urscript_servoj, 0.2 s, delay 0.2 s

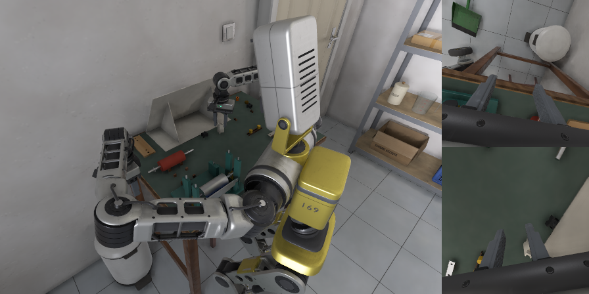R joints 118 57 -115 110 104 -84 -60, 414 -255 133, 0 2 -100, 95 32 0, 33. L joints 109 46 -106 93 -77 86 -62, 481 231 140, 1 -1 -100, 96 -30 1, 60. Torso joints 338. Base. Camera -56 574 805, 37 -66 -65, -86 -50 2
servoj([2.0509, 0.9931, -2.0003, 1.9133, 1.8203, -1.4584, -1.0415]) # right
rq_move(178) # right
servoj([1.9068, 0.7973, -1.8571, 1.6228, -1.3454, 1.5066, -1.0855]) # left
rq_move(115) # left
set_torso([0.338])
set_base([0.000, 0.000, 0.0000])

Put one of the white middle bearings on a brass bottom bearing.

servoj([2.0077, 1.0233, -2.1009, 1.6604, 1.7829, -1.4013, -0.6955]) # right
servoj([1.9079, 0.7978, -1.8567, 1.6228, -1.3447, 1.5080, -1.0859]) # left
set_base([0.000, 0.000, -0.0001])
